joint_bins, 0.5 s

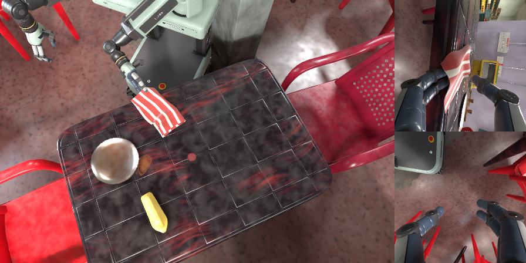R joints 13 103 58 0 -103 -24, 505 -271 850, 0 1 -100, 98 20 0, 60, tips 0 -39 146, 12 38 147, -12 38 147. L joints -35 66 8 -73 -90 -65, 479 151 746, 45 85 -27, 13 24 96, 43, tips 0 29 146, 12 -31 147, -12 -30 147. Torso joints 478. Camera 939 591 1860, -31 -13 -94, -38 92 0

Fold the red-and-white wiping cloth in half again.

128 128 128 128 128 128 123 128 128 128 128 128 128 128 128 128 129 126 130 128 130 130 49 128 122 128 128 134 128 128 133 128 128
